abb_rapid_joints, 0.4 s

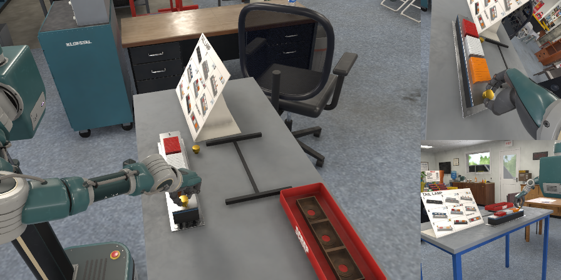R joints 101 66 -122 105 108 -34 -31, 505 -214 91, 0 0 -100, 56 83 0, 19, tips 15 31 123, 24 65 125, 6 65 125, -10 42 56, -22 42 51. Torso joints 729. Base. Camera 548 -892 828, 5 78 -62, 99 -11 -5
MoveAbsJ [100.9,66.4,-121.5,104.8,108.3,-34.5,-31.4], vmax, fine, tool0;
g_MoveTo 19.1;
Set_thumb [15.2,30.9,123.3];
Set_index [24.0,64.6,124.6];
Set_middle [6.3,65.4,124.6];
Set_ring [-10.4,42.1,55.8];
Set_little [-22.1,42.0,50.9];
Set_torso [729.0];
Set_base [0.0,0.0,0.0];

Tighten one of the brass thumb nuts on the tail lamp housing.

MoveAbsJ [104.0,67.8,-125.6,114.8,66.2,-33.2,28.9], vmax, fine, tool0;
g_MoveTo 4.4;
Set_thumb [18.3,60.2,111.1];
Set_index [21.4,50.0,119.7];
Set_middle [5.7,50.2,118.2];
Set_ring [-10.6,42.3,55.7];
Set_little [-21.7,42.0,50.7];
Set_torso [728.2];
Set_base [0.2,0.0,0.0];
